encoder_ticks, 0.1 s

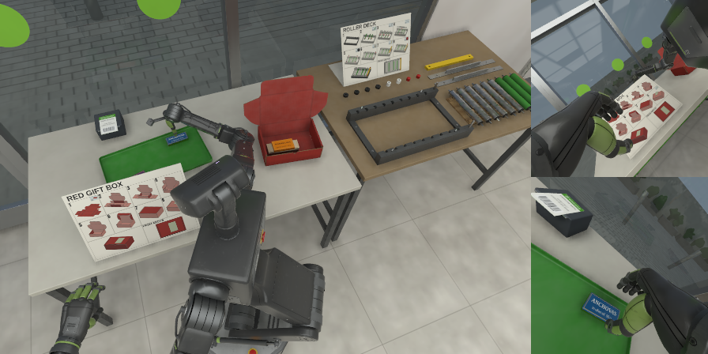R joints 12 59 8 92 29 -85 48, 446 -602 97, 1 -2 -100, 58 -81 2, 63, tips 15 8 124, 21 86 126, 4 86 125, -12 87 122, -28 90 109. L joints 21 52 10 114 126 -82 -43, 358 217 283, 8 -61 -79, -11 78 -62, 51, tips 15 -14 124, 21 -79 125, 4 -80 125, -12 -80 122, -28 -82 109. Torso joints 376. Base. Camera -135 397 1319, 8 -55 -83, -99 -17 2
2184,2724,2136,3097,2382,1082,2595,63,15,8,124,21,86,126,4,86,125,-12,87,122,-28,90,109,2285,2644,2160,3349,3477,1117,1564,51,15,-14,124,21,-79,125,4,-80,125,-12,-80,122,-28,-82,109,376,0,0,2048

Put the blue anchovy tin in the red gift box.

2144,2695,2137,3075,2355,1138,2602,63,15,8,124,21,86,126,4,87,125,-12,87,122,-28,91,109,2285,2644,2160,3349,3477,1117,1564,51,15,-14,124,21,-79,125,4,-80,125,-12,-80,122,-28,-82,109,376,0,0,2048
